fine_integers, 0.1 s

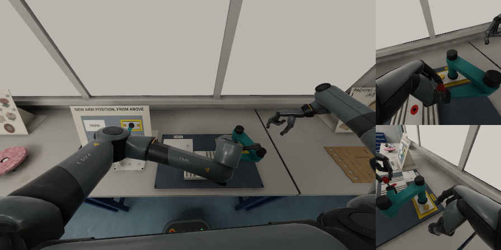R 512 -490 181, -36 35 -87, 79 60 -8, 33, tips 17 13 124, 27 80 125, 6 44 75, -13 40 66. L 409 -224 169, -3 -40 -91, -99 -10 8, 7, tips 18 -29 123, 25 -61 125, 6 -45 64, -14 -42 57. Base. Head -4 49. Camera 128 -7 687, 66 -4 -75, -7 -100 0
51214,-48983,18070,-11956,-23461,-2100,3292,1670,1253,12373,2656,7996,12487,560,4392,7480,-1313,4049,6636,40946,-22380,16865,20842,-18515,3578,683,1767,-2938,12316,2472,-6066,12502,560,-4476,6366,-1351,-4239,5683,0,0,0,-653,8517

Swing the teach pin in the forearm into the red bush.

51202,-48884,18129,-11961,-23467,-2086,3245,1684,1287,12369,2659,7973,12486,560,4392,7488,-1338,4064,6559,41235,-18647,16696,20834,-18502,3585,0,2031,-4684,11789,2272,-4346,11854,560,-4478,6357,-1328,-4165,5725,-2,1,2,-669,8518
